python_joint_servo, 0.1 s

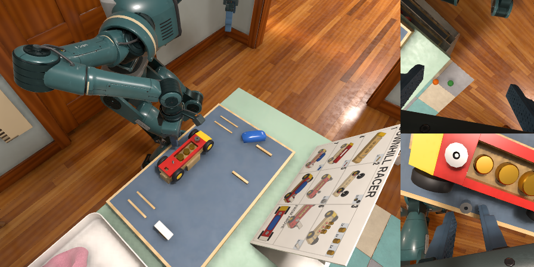R joints 34 120 -47 136 -79 66 22, 243 -409 65, 0 0 -100, 4 -100 0, 31. L joints 110 10 -72 94 -68 109 -89, 352 -15 272, 0 0 -100, 0 100 0, 110. Torso joints 270. Base. Camera 420 -870 758, -12 58 -81, 98 20 0
right.servo_j([0.594, 2.091, -0.825, 2.380, -1.376, 1.156, 0.380])
right.gripper.move(0.031)
left.servo_j([1.914, 0.181, -1.251, 1.647, -1.183, 1.904, -1.554])
left.gripper.move(0.110)
torso.move(0.270)
base.move(0.000, 0.000, 0.000)

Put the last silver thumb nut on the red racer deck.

right.servo_j([0.585, 2.083, -0.838, 2.382, -1.398, 1.141, 0.387])
